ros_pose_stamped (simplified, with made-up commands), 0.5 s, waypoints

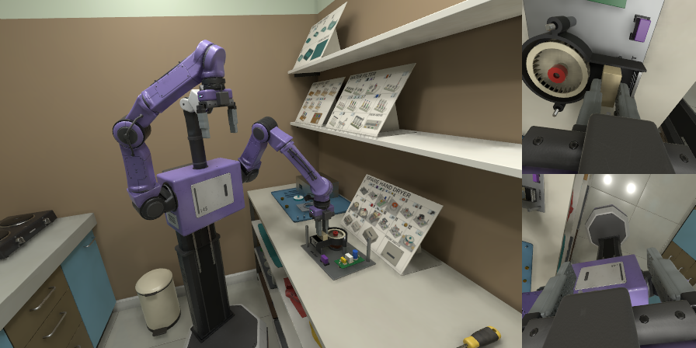R 351 -74 598, 0 0 -100, 0 -100 0, 94. L 478 298 111, 0 1 -100, -40 -91 -1, 21. Base. Camera 975 -497 682, -70 65 -30, 70 71 -8
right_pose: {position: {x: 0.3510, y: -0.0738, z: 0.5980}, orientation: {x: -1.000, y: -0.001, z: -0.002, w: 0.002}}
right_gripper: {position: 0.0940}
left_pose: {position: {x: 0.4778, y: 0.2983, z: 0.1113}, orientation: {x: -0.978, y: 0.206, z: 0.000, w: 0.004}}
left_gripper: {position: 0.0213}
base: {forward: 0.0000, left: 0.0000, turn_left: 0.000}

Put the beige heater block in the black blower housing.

right_pose: {position: {x: 0.3511, y: -0.0740, z: 0.5979}, orientation: {x: -1.000, y: -0.001, z: -0.003, w: 0.002}}
left_pose: {position: {x: 0.4780, y: 0.2983, z: 0.0994}, orientation: {x: -0.979, y: 0.204, z: -0.001, w: 0.005}}
left_gripper: {position: 0.0000}
base: {forward: 0.0000, left: -0.0001, turn_left: 0.000}
